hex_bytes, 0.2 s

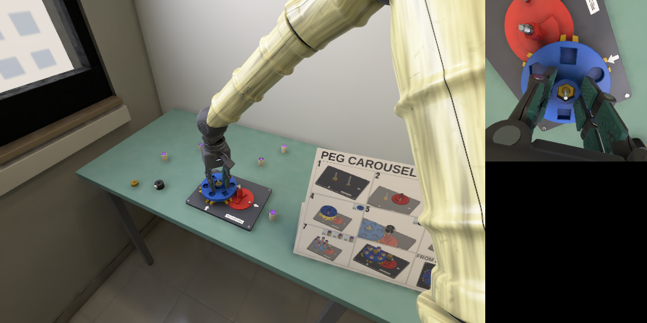R -81 554 543, 0 100 -1, -94 0 -35, 36. Base. Head -3 41. Camera 613, 0 65 76, 100 0 0

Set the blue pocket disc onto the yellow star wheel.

80080080080080080090D800800800800800
